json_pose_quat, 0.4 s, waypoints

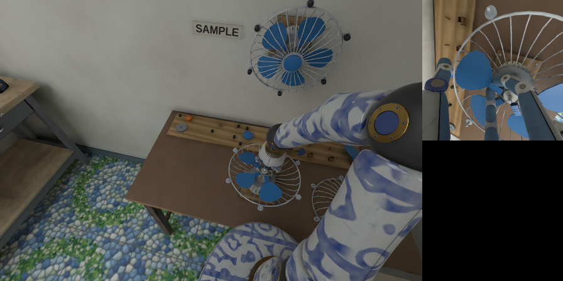R 459 41 905, 30 -8 -95, -90 30 -31, 58, tips 0 -86 146, 12 3 146, -12 2 146. Base. Camera 14 168 1547, 61 14 -78, 23 -97 0
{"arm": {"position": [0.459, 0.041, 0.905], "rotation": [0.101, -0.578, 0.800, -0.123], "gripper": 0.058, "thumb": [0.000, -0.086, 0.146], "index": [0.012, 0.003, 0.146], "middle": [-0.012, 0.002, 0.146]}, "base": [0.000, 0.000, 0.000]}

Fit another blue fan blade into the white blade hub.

{"arm": {"position": [0.459, 0.041, 0.899], "rotation": [0.102, -0.578, 0.800, -0.123], "gripper": 0.043, "index": [0.003, 0.002, 0.143], "middle": [-0.003, 0.002, 0.143]}}
